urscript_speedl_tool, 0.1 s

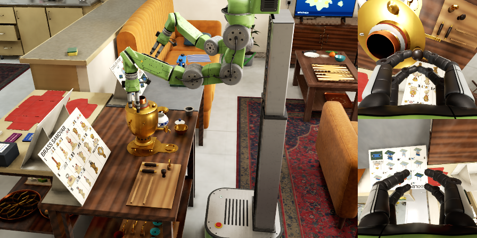R -164 759 2203, -51 85 11, -20 0 -98, 30, tips 18 -23 147, 18 23 147, -18 23 147, -18 -23 146. L -234 820 1607, 1 100 1, 12 1 -99, 18, tips 18 17 146, 18 -17 146, -18 -6 142, -18 7 142. Base. Camera 1111, -1 49 87, 100 2 0

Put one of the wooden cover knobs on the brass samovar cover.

speedl(in_tool([-0.001, 0.004, 0.000, 0.00, 0.00, 0.00]), a=5) # right
rq_move(195) # right
set_thumb([0.000, 0.000, 0.000]) # right
set_index([0.000, 0.000, 0.000]) # right
set_middle([0.000, 0.000, 0.000]) # right
set_ring([0.000, 0.000, 0.000]) # right
speedl(in_tool([-0.003, -0.015, 0.000, -0.01, 0.02, 1.11]), a=5) # left
rq_move(248) # left
set_thumb([0.002, 0.039, 0.017]) # left
set_index([0.000, -0.056, 0.024]) # left
set_middle([0.000, -0.011, 0.008]) # left
set_ring([0.000, 0.017, 0.010]) # left
set_base([0.000, 0.000, 0.00])
